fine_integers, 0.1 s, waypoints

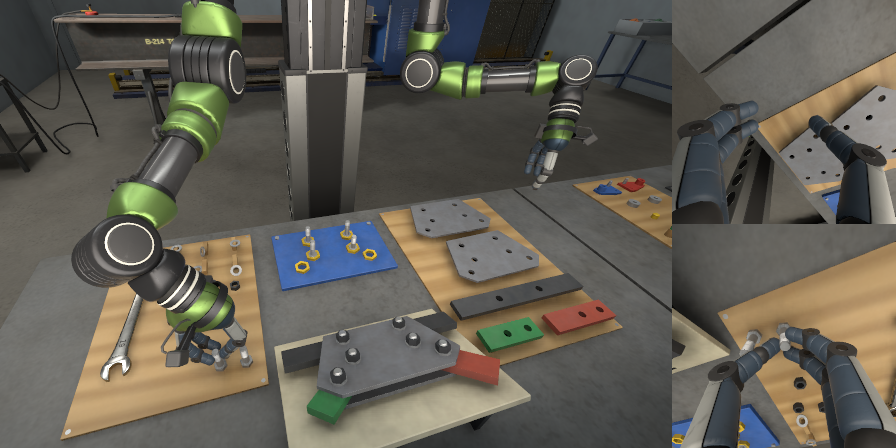R 583 -354 44, 0 0 -100, -25 -97 0, 2, tips 0 -11 145, 12 10 147, -12 6 146. L 354 450 132, 0 0 -100, 82 -57 0, 55, tips 0 37 146, 12 -36 146, -12 -36 146. Base. Camera 890 -260 537, -74 24 -63, 28 96 4
58335,-35392,4352,31130,-4028,37,216,0,-1136,14527,1151,1003,14706,-1151,576,14614,35400,44960,13198,-27847,-14473,51,5537,0,3655,14563,1151,-3592,14639,-1152,-3593,14639,0,0,0

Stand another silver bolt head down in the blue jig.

58353,-35403,4370,31131,-4029,39,0,0,-702,14303,1151,307,14507,-1151,433,14524,35396,44994,13185,-27940,-14332,45,5568,0,3648,14568,1152,-3557,14635,-1152,-3557,14635,0,0,0
